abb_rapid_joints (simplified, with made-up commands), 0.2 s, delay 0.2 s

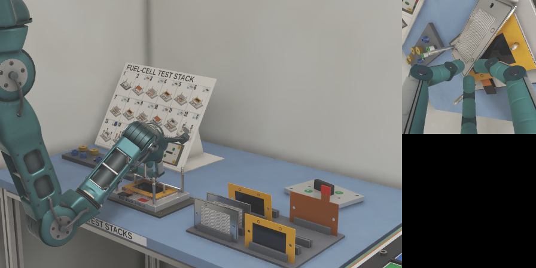R joints -8 8 122 47 -67 160, 486 212 83, 24 58 -78, -65 -50 -57, 17, tips 0 -16 152, 15 8 152, -14 8 152. Torso joints 635. Base. Camera -216 -1256 641, 49 83 -27, 86 -51 0
MoveAbsJ [-8.2,8.4,121.8,46.6,-66.8,160.4], v10, fine, tool0;
g_MoveTo 16.8;
Set_thumb [0.0,-16.4,152.2];
Set_index [14.7,8.5,152.5];
Set_middle [-14.5,8.4,152.5];
Set_torso [634.5];
Set_base [0.0,0.0,0.0];

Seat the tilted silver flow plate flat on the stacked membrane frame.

MoveAbsJ [-8.2,7.5,120.5,47.2,-65.4,158.7], v40, fine, tool0;
g_MoveTo 17.4;
Set_index [14.8,8.8,152.6];
Set_middle [-14.2,8.8,152.5];
Set_base [0.1,0.0,0.0];
